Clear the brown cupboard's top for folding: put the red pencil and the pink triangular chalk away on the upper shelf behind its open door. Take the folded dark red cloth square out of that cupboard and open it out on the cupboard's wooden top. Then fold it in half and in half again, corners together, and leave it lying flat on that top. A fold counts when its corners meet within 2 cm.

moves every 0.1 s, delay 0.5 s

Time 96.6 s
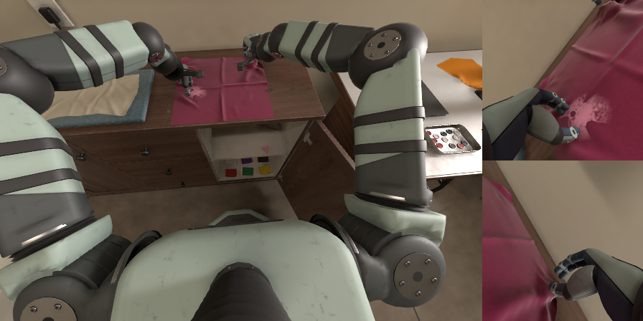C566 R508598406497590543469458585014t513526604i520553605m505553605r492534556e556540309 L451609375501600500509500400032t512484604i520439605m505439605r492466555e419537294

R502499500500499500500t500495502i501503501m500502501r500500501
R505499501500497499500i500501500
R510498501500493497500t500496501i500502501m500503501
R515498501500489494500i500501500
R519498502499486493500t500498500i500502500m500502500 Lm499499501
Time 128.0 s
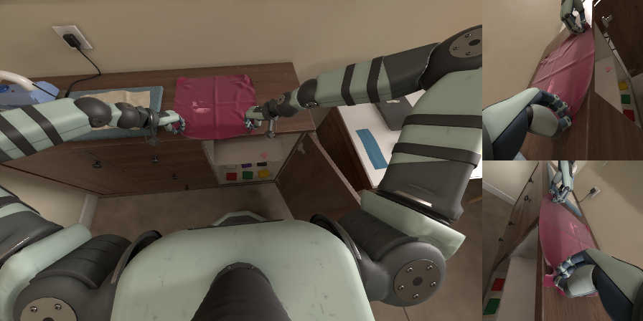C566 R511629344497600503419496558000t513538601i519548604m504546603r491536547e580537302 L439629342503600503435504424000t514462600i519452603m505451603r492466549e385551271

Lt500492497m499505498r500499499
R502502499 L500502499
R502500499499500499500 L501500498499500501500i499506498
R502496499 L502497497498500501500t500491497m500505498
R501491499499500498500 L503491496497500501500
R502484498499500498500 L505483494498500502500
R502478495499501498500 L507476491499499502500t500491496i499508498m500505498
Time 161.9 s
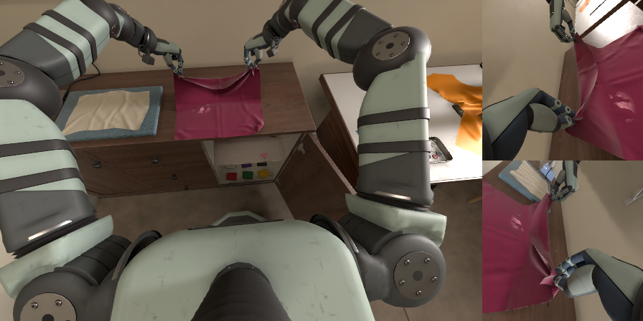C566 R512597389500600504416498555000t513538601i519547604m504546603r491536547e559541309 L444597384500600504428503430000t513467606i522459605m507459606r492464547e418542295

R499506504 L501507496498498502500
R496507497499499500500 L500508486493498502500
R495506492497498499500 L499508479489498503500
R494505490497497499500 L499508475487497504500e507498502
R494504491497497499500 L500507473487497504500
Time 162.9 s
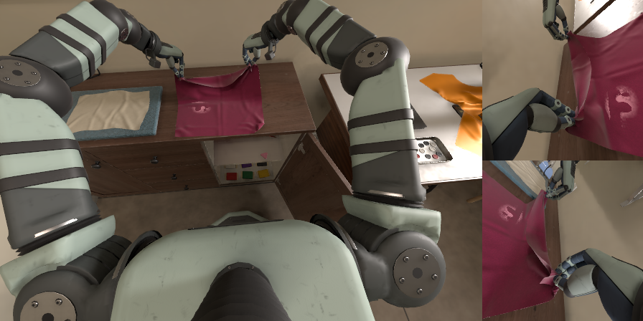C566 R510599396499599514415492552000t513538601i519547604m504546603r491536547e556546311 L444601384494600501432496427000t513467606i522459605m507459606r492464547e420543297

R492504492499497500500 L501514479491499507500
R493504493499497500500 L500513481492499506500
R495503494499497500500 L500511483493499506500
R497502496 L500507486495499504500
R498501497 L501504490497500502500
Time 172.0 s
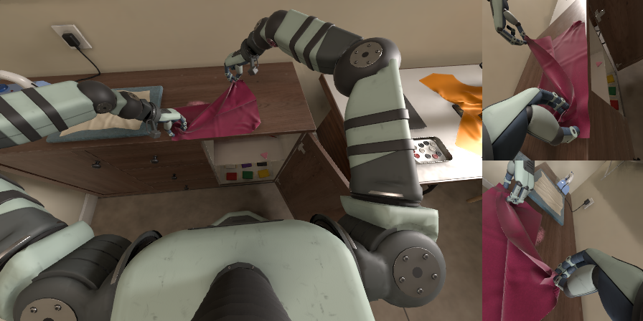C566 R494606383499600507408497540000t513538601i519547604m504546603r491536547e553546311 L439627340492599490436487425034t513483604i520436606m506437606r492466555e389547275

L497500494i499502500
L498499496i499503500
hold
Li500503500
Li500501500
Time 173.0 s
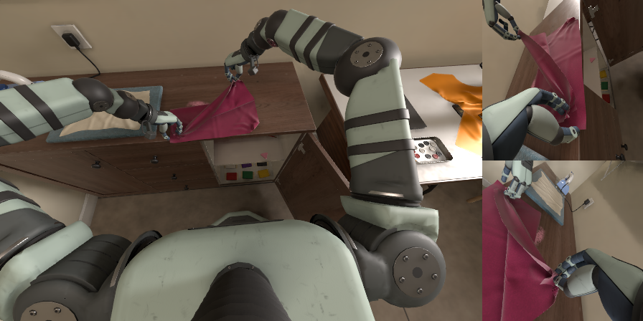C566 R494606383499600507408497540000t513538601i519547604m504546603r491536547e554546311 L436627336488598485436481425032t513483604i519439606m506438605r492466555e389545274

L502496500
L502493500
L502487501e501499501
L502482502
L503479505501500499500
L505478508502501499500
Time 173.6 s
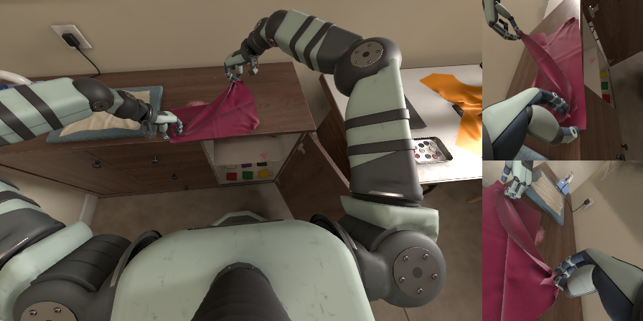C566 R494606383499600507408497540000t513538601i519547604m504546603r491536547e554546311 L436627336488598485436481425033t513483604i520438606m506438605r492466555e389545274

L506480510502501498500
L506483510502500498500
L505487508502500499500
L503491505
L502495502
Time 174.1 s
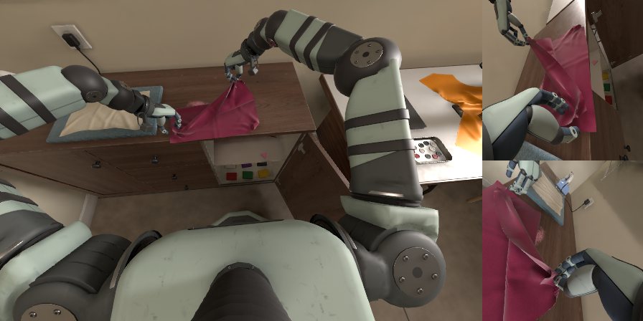C566 R494606383499600507408497540000t513538601i519547604m504546603r491536547e554546311 L437619338489598486436482425033t513483604i520438606m506438605r492466555e390543273

hold
hold
L506500498501500499500
L514500497
L526499495501502499500
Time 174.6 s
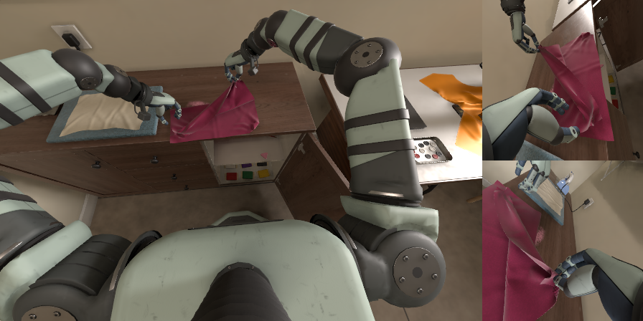C566 R494606383499600507408497540000t513538601i519547604m504546603r491536547e554546311 L439613342491599489435485425033t513483604i520438606m506438605r492466555e392540274

L537497494502503499500
L547496493502504499500
L552496492502504499500
L555498494503505499500e524497522
L553501497503505499500
L551504504503504500500
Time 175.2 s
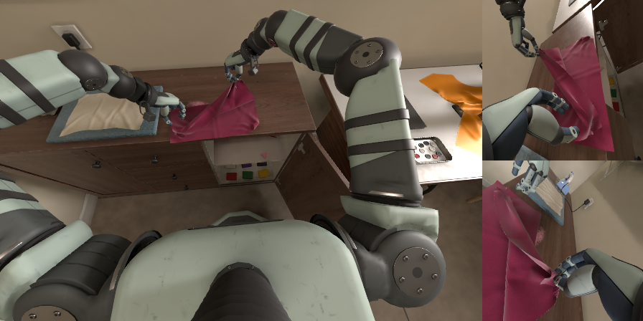C566 R495606383499600507408497540000t513538601i519547604m504546603r491536547e554546311 L444613342492599490434487426033t513483604i520438606m506438605r492466555e393539275

L551506509504504501500
L550508510504504502500
L546510510503504502500
L538512509503503501500e534511519
L530514508502502501500
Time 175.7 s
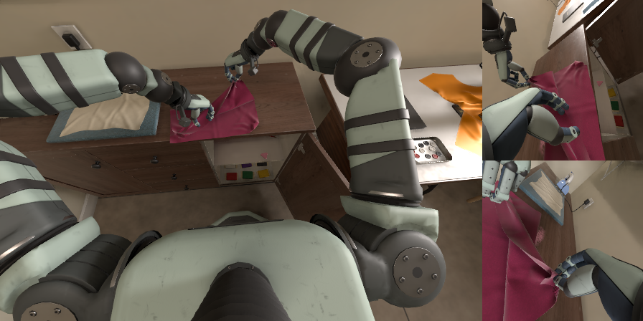C566 R494606383499600507408497540000t513538601i519547604m504546603r491536547e553546311 L470612339493600495428491431033t513483604i520438606m506438605r492466555e404537285

L519515506
L511515504501501500500
L505511502
L503507500
L501503499
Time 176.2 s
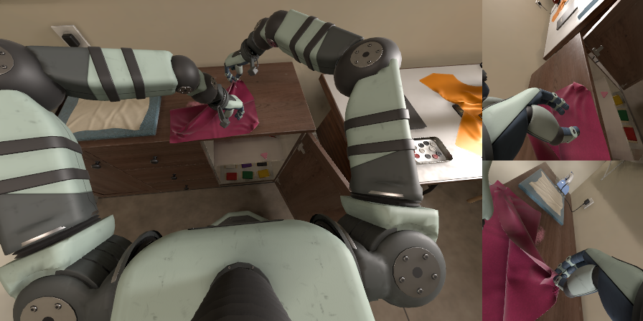C566 R494606383499600507408496540000t513538601i519547604m504546603r491536547e553546311 L494617344490599501424493435033t513483604i520438606m506438605r492466555e425538296

hold
hold
hold
hold
hold
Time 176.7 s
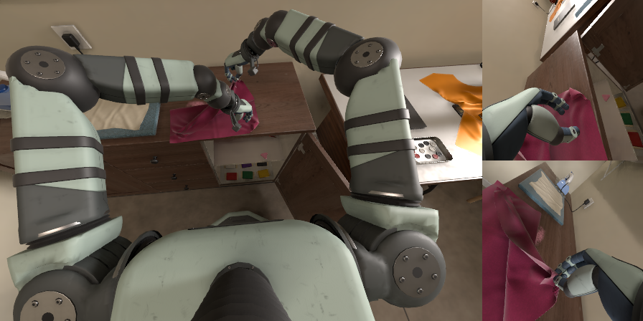C566 R494606383499600507408496540000t513538601i519547604m504546603r491536547e553546311 L501623346489599502423493436033t513483604i520438606m506438605r492466555e432542300

L499499499
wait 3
L502505498
L504509497
L505510497
L505507497
L505504496
L505501496
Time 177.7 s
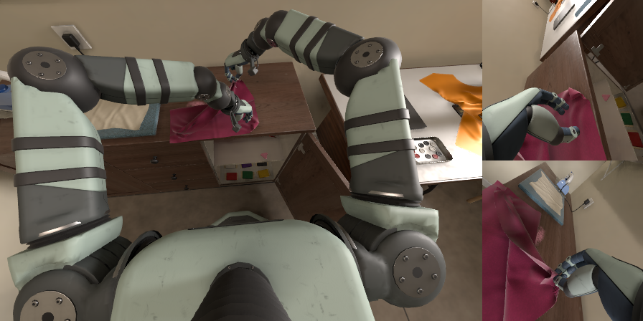C566 R494606383499600507408496540000t513538601i519547604m504546603r491536547e553546311 L501624346490599502423493436033t513483604i520438606m506438605r492466555e432542300

L506499496
L506499496
L506499496
L505498497
L505496497
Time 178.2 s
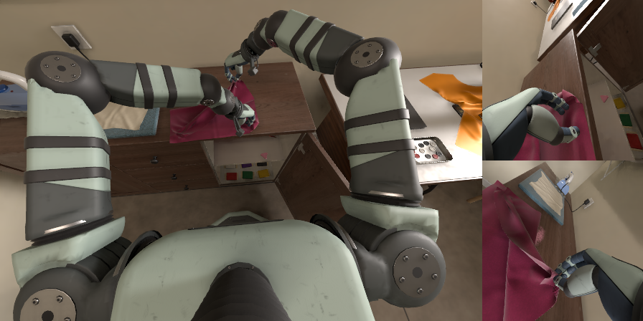C566 R494607383499600507408496540000t513538601i519547604m504546603r491536547e553546311 L503628345489599502423493436033t513483604i520438606m506438605r492466555e434544301

L505495496
L505495495
L505495495
L503496497
L501498498
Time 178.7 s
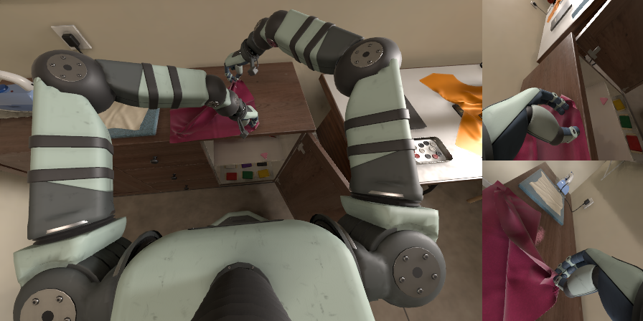C566 R494606383499600507408496540000t513538601i519547604m504546603r491536547e553546311 L506628344489599502423493436033t513483604i520438606m506438605r492466555e436544301

hold
hold
R500499498500498502500 L499498500
R501499498499496504500 L498496501t500499500i500501500m500501500
R502500498499494508500 L497492501499501500500
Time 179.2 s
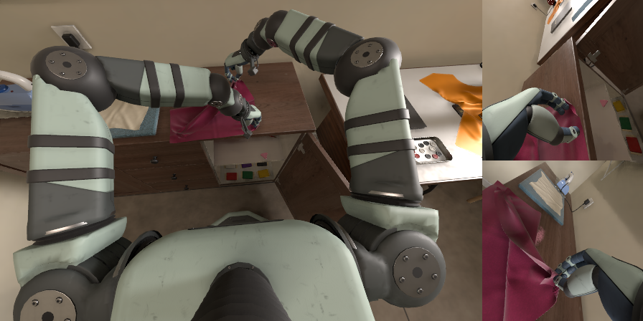C566 R494606383499600507408496540000t513538601i519547604m504546603r491536547e553546311 L508625342489599502423493436033t513483604i520438606m506438605r492466555e438543301

R501500499500492511500 L497490501499504500500t500498500i500502500
R501500499500492511500 L498491502499508500500t500497500i500502500m500501500
R501499499500493509500 L499494502499512499500t500492499i500504499m500503499r500500499
R500500498501495507500 L500498502499516499500t500498500i500502500m500503500r500500501e494508502
R500500498501496506500 L501500502499518498500t500496500i500503500m500502500r500501500
R500501498501496505500 L502500501499519498500t500501500i501500500m500500501r500500501
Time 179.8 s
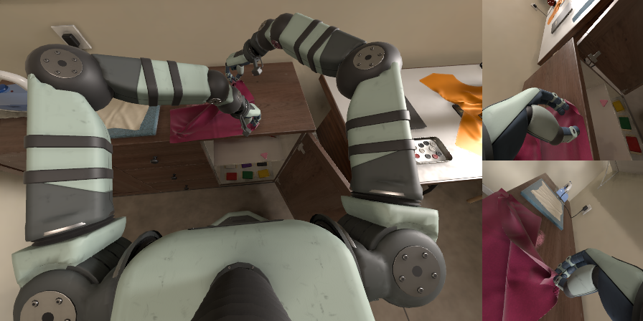C566 R495607383491599506407489534000t513538601i519547604m504546603r491536547e555548311 L508624343490599501423493437031t513483604i519439606m506439605r492466555e437542301

R500500499501496505500 L501500501498519498500t500499500i500502500m500503500
R499500499501496505500 L501500501498519498500t500497499i500502499m500502499r500500499
R500500499501496505500 L501500502499520498500t499500500i500501500m500501500r500500499
R500499499501496505500 L501500502499519498500t500501500m500500501r500500499
R500499499501496505500 L501500502498519498500t500497500i500501500m500502500
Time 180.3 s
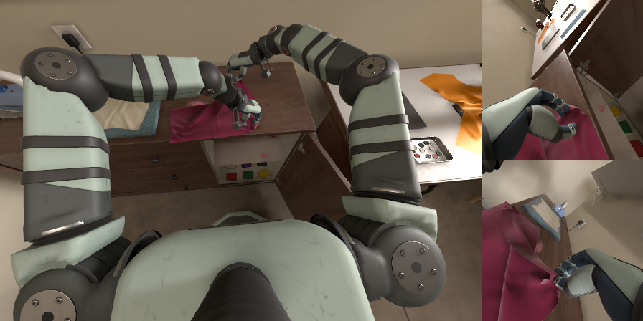C566 R494607383476597505406476524000t513538601i519547604m504546603r491536547e560554313 L508622344492600502409493459023t513477604i519443605m505442605r492466555e434543301

R501500499501496505500 L501501501498519498500t500500501i500501500m500501500r500500501
R501501498501496505500 L501500502499519498500t500497500i500504500m500504500
R501500498501497504500 L501500502499518498500t500498500i500501500m500502500
R500499498501497504500 L502500501499517498500t501491497i499504499m500506498r500500498
R500499498500497504500 L501500500499513499500t500499500i500501500m500502500r500500499
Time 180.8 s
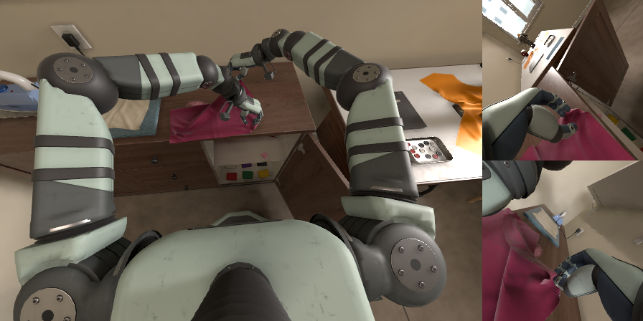C566 R494607383467594505407467516000t513538601i519547604m504546603r491536547e561558313 L509622346496600501400496493021t513477604i520444605m506443605r492466555e436545302

R500500498 L501499500499509500500t500496499i500502500m500502499
R500499498500499501500 L500499500500504500500t499504501i501499501m500499501r500500501
Lt499500500i500501500m500501500
R499499498 Lt500503501i500500501m500499501
hold
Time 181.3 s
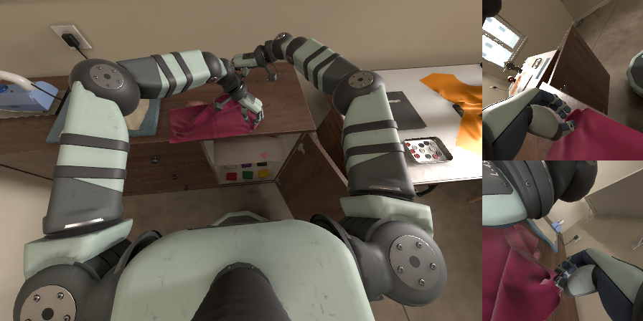C566 R494607383459591504409459510000t513538601i519547604m504546603r491536547e561562314 L510622347500600500403500526010t513471603i519448605m505449604r492466555e443549303

hold
L499499498i500500499
R500499498
R499499498
hold
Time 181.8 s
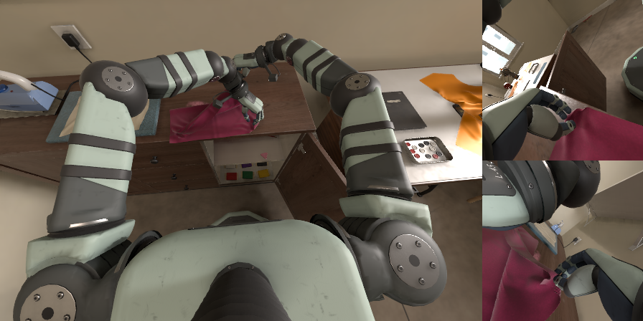C566 R494607383458591503410458508000t513538601i519547604m504546603r491536547e561564314 L510622347499600499405500531012t513473604i520448606m506449605r492466555e446550304

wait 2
L500499499500498501500t500501500i500498500m500498500
L500498499500495501500t500502500
L500497498501490502500t500503500i500497500m500497500
L500497498501486504500t500502500
L501496498502483505500t500503500i500497500m500496500
L501496499502482505500t500501500m500498500
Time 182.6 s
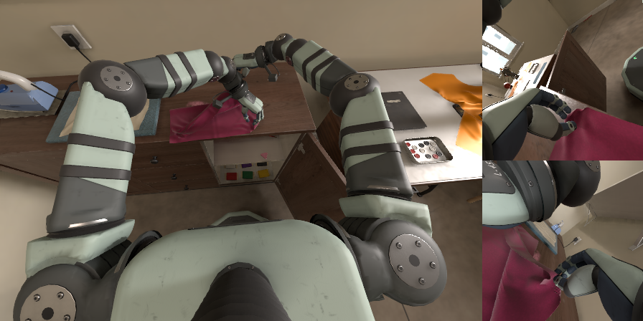C566 R494607383458591503410458508000t513538601i519547604m504546603r491536547e560564314 L510622347499600499405500531013t513474604i520448605m505448605r492466555e446549304

L501495499502482505500t500504500i500496500m500496500e497496499
L501496499501482505500t500502500i500498500m500499500e499497499
R499499498 L501496498501482505500t500504500i500496500m500496500
L501496498502482505500t500502500i500499500m500499500
L502496499502482505500t500504500i500497500m500497500
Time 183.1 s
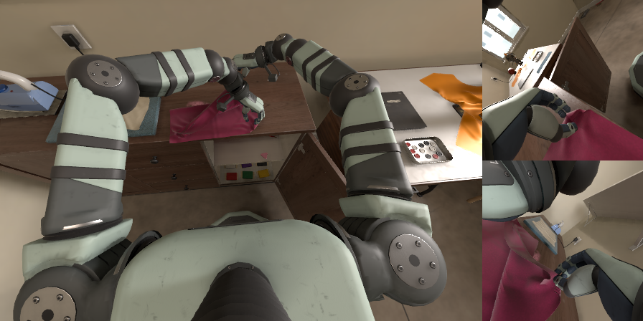C566 R494607383458591503410458508000t513538601i519547604m504546603r491536547e561564314 L510621347494600500401494512020t513477604i520445605m506445605r492466555e444546303

L502497500501482505500t500502500i500499500m500499500
L501498501499482504500t500503500i500497500m500497500
L501499502498482504500t500501500i500499500m500498500
L501501502498482505500t500503500i500497500m500497500
L500501502498482505500t500502500i500499500m500499500
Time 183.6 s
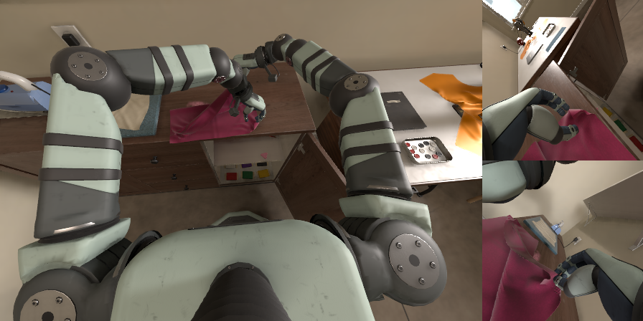C566 R494607383458591503410458509000t513538601i519547604m504546603r491536547e560564314 L511620347485599499403485479028t512481604i520440605m506440605r492466555e443542301

L500501502498482505500t500503500i500497500m500497500
L501500503498482505500i500499500m500499500
L501501502498483505500i500498500m500498500
L501503502498483504500
L500507502499485503500
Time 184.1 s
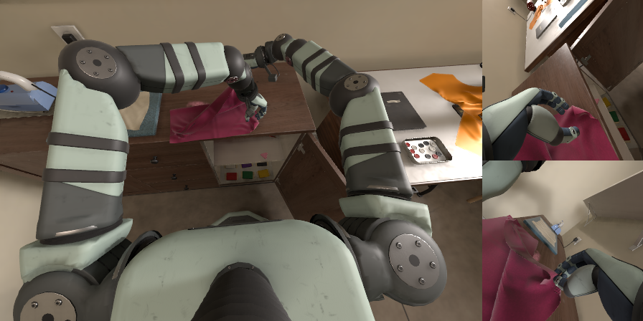C566 R494607383458591503410458508000t513538601i519547604m504546603r491536547e560564314 L511619348478597492417477449034t512484604i520437605m506437605r492466555e450540300

L500510502499487502500
L500510501499490501500
L500507500499494501500
L499503499500497500500
hold
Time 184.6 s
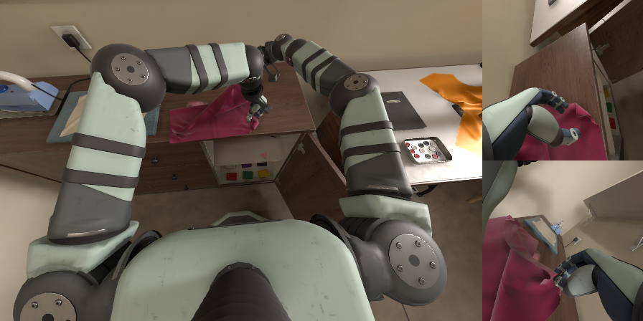C566 R494607383458591503410458508000t513538601i519547604m504546603r491536547e560564314 L512620349474594480440468427039t512486604i520435605m506435605r492466555e460542299

hold
hold
L498501497
L496503495500501500500
L496503494
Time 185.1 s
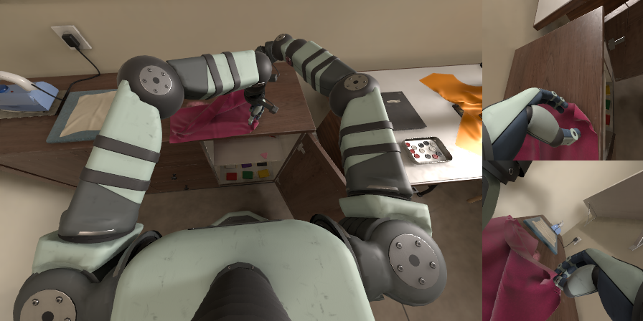C566 R494607383458591503410458509000t513538601i519547604m504546603r491536547e560564314 L512625350475593474453465419039t512486604i520434605m506434605r492466555e464545299

L496502493
L497501491
L497500490e494501502
L497499490e493500501
L497498491e496500501
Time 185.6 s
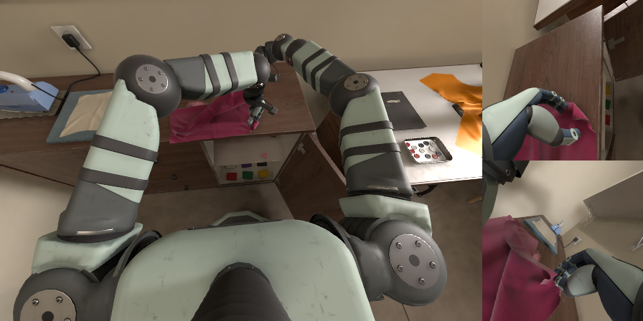C566 R494607383458591503410458508000t513538601i519547604m504546603r491536547e560564314 L511625349476594475452466419039t512486604i520434605m506434605r492466555e463545300

L499497492e498499500
L500496493e500499500
L501495493e501498499
L502494493e502498499
L504495493e503499499
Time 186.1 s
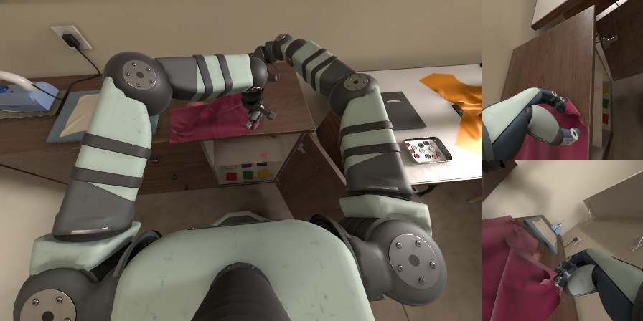C566 R494607383458591503410458508000t513538601i519547604m504546603r491536547e560564314 L510626345476594475452466419039t512486604i520434605m506434605r492466555e460544300

L504496494
L503498496
hold
hold
hold
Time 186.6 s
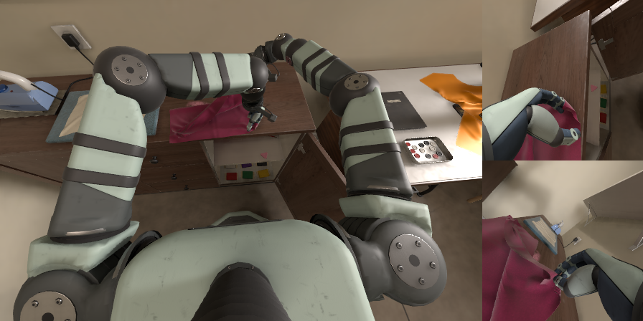C566 R494607383458591503410458508000t513538601i519547604m504546603r491536547e560564314 L511624342475594475452466419039t512486604i520434605m506434605r492466555e459542300

L500499496
L501499494
L501500494501499501500
L500502494
L499504494500500500500
L498505496
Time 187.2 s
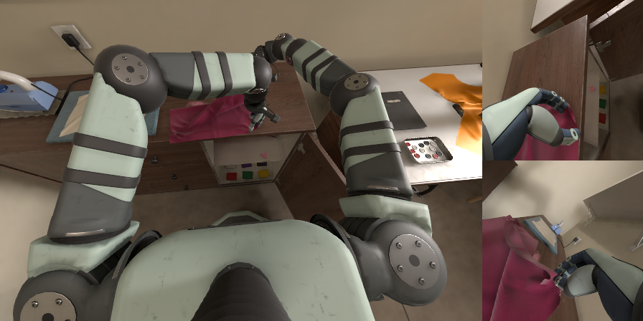C566 R494607383458591503410458509000t513538601i519547604m504546603r491536547e560564314 L512623341475594475452466419039t512486604i520434605m506434605r492466555e459542299

L498504498
L498503498
L499503499
L499503499
hold
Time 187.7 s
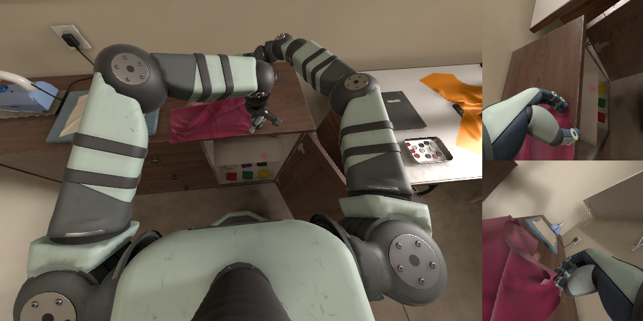C566 R494607383458591503410458508000t513538601i519547604m504546603r491536547e560564314 L512624338475594475453466419039t512486604i520434605m506434605r492466555e459541299

hold
L499501499
hold
Li500499501
L498501498
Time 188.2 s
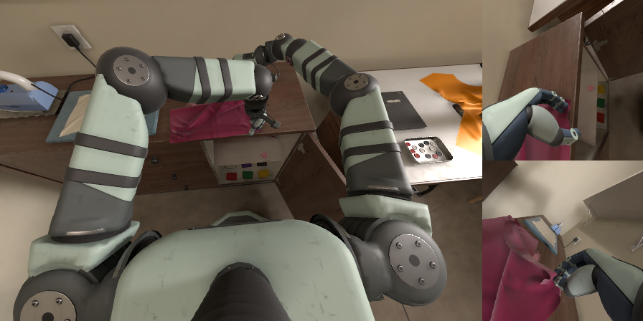C566 R494607383458591503410458508000t513538601i519547604m504546603r491536547e560564314 L512626338475594475453466419039t512486604i520435605m506434605r492466555e459543300

hold
hold
Li500498500
hold
Li500497500
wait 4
Li500497501
hold
hold
L498500498i501496500
L497497498i501497500m500501500
L497491498
L496485498500501499500t500498500i500502500m500502500
L489485497502503496500t501497500i499502500
L481488496504504494500t501492499i499505499m500504499r500500499
L471490495506505492500t500498500i500503500m500503500r500500501
